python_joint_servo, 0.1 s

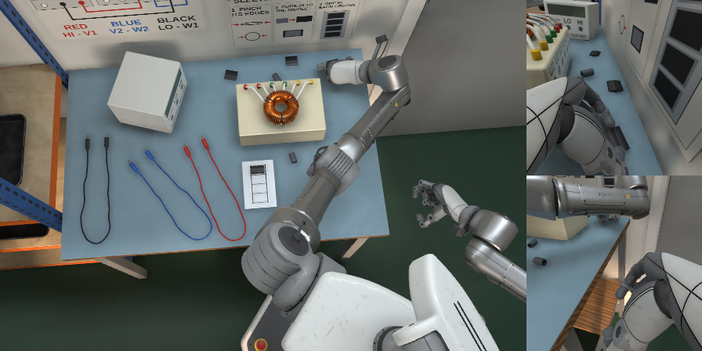R joints 39 45 -75 121 36 -36 65, 457 20 32, -34 47 -82, 81 58 0, 27, tips 15 21 122, 17 81 123, 7 47 80, -11 43 71. L joints 45 8 -4 38 -36 -93 156, 739 427 6, 45 42 -79, 68 -74 0, 17, tips 16 -27 122, 18 -73 123, 7 -47 80, -11 -43 71. Torso joints 751. Base. Camera -28 172 1382, 25 17 -95, 52 -85 -2
right.servo_j([0.680, 0.789, -1.306, 2.113, 0.623, -0.621, 1.140])
right.gripper.move(0.027)
right.move_thumb(0.015, 0.021, 0.122)
right.move_index(0.017, 0.081, 0.123)
right.move_middle(0.007, 0.047, 0.080)
right.move_ring(-0.011, 0.043, 0.071)
left.servo_j([0.783, 0.139, -0.075, 0.668, -0.633, -1.619, 2.731])
left.gripper.move(0.017)
left.move_thumb(0.016, -0.027, 0.122)
left.move_index(0.018, -0.073, 0.123)
left.move_middle(0.007, -0.047, 0.080)
left.move_ring(-0.011, -0.043, 0.071)
torso.move(0.751)
base.move(0.000, 0.000, 0.000)

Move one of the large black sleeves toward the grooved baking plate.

right.servo_j([0.679, 0.789, -1.305, 2.114, 0.622, -0.622, 1.141])
right.move_thumb(0.014, 0.021, 0.122)
right.move_index(0.016, 0.080, 0.123)
left.servo_j([0.737, 0.133, -0.076, 0.803, -0.653, -1.666, 2.656])
left.gripper.move(0.014)
left.move_thumb(0.016, -0.030, 0.122)
left.move_index(0.018, -0.070, 0.123)
left.move_middle(0.007, -0.047, 0.079)
left.move_ring(-0.011, -0.043, 0.070)
